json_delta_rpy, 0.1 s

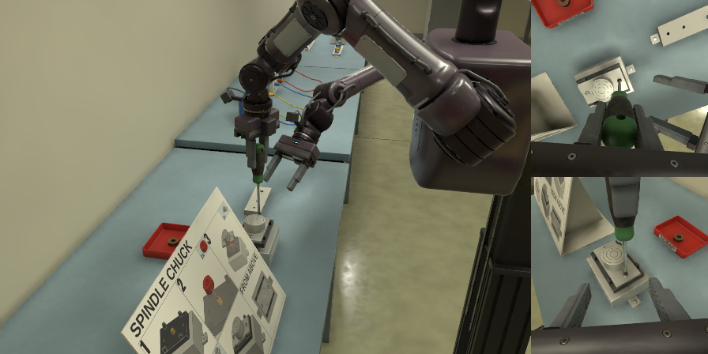R 443 -98 162, 37 70 -62, 88 -47 0, 70. L 486 -44 241, 0 0 -100, -47 -89 0, 31. Base. Camera 240 1005 741, 19 -87 -45, -98 -21 0

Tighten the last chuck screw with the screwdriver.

{"left": {"position": {"x": -0.7, "y": 0.1, "z": -0.1}, "rotation": {"roll": 0.0, "pitch": -0.1, "yaw": -12.8}, "grip": 0.00}}
